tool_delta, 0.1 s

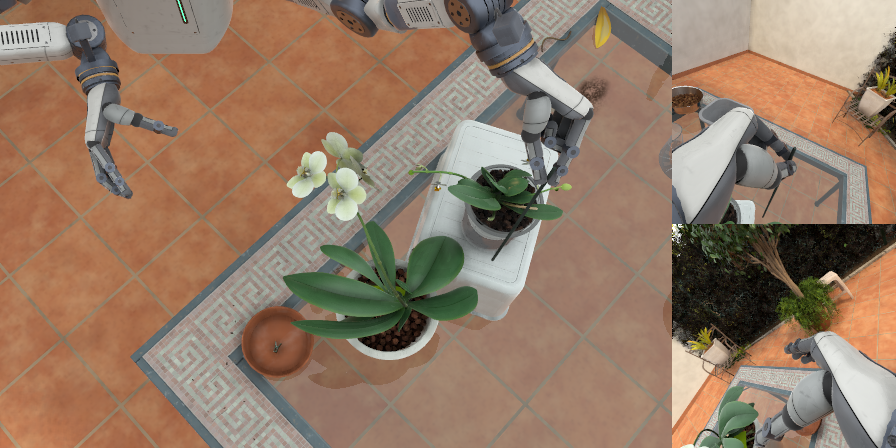R -295 917 451, 81 27 -52, -56 10 -82, 96, tips 15 -12 123, 21 106 124, 4 106 125, -13 107 122, -28 104 102. L 256 715 333, -5 65 -76, -100 2 8, 0, tips 15 -40 125, 16 -54 126, 6 -45 63, -10 -43 56, -22 -42 51. Camera 1379, 0 94 35, 100 0 0

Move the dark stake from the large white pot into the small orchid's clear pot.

R500500500 L487484469501499497501t502491497i501510497m500500500r500501500l501501500
